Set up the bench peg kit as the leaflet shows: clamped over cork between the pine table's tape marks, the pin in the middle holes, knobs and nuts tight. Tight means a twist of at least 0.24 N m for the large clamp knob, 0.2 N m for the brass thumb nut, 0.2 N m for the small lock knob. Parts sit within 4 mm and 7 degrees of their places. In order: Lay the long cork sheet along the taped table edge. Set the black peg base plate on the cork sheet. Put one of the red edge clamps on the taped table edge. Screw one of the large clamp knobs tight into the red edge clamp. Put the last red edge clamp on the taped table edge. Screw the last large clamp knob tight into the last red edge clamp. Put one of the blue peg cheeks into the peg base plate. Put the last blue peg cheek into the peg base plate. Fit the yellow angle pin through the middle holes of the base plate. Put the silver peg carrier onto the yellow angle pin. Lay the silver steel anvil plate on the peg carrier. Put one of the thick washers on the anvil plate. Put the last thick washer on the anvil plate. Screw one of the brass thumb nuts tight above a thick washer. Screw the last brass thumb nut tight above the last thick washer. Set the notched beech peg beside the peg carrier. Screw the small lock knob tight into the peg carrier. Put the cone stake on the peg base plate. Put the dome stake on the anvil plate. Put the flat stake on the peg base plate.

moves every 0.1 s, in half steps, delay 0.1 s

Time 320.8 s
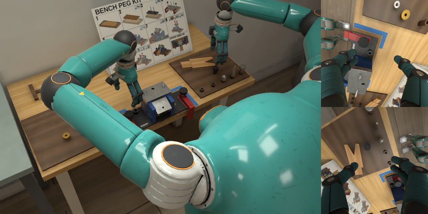C549 R560697493500600500518500402076t500453646i512546647m488546647e629641463 L475705439500600499430500571086t500555646i512451647m488453646e443632372

L400544468501474498500t500491498i500512487m500512489
L404542469500476500500t500491494i500511491m500510493
L416536473502478501500t500491491i500510496m500509498
L433528480502482501500t500489487i500508498m500506499
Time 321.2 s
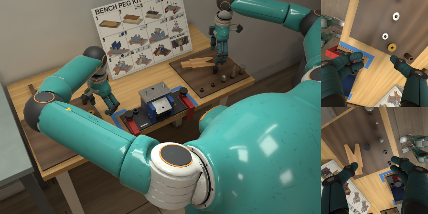C549 R560697493500600500518500402076t500453646i512546647m488546647e629641463 L450716431501600500416501554057t500544644i512469632m488471632e436637361

L452520485500488500500t500489489i500505499
L479510492t500490493m500502500
Lt500493497m500501500
Lt500494499
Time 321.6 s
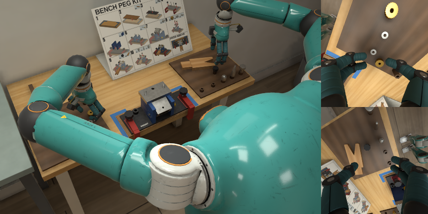C549 R560697493500600500518500402076t500453646i512546647m488546647e629641463 L440720428501600500411501546037t500530630i512477630m488477631e434639357

L500500500t500501501i500502500m500501499
L500506500t500497500i500501500m500501500
L500524500500498500500e504506505
L503538500500496497500e504514508
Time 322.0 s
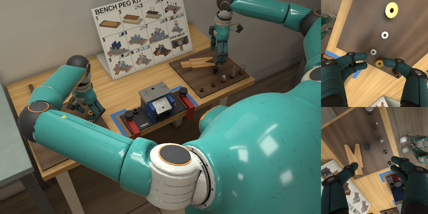C549 R560697493500600500518500402076t500453646i512546647m488546647e629641463 L440721428500600500411500546032t500527630i512478630m488478630e434639357

L503540500
L501536498m500499500
L499524502
L500516500
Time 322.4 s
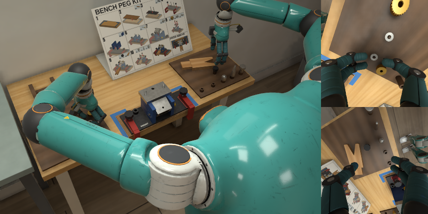C549 R560698493500600500518500402076t500453646i512546647m488546647e629641463 L440729427502600500410502544029t500524629i512478630m488478631e435643358

L500508500
R500500500
Lt500498500i500502500m500503500
Lt500495500i500505500m500505500
Lm500505500
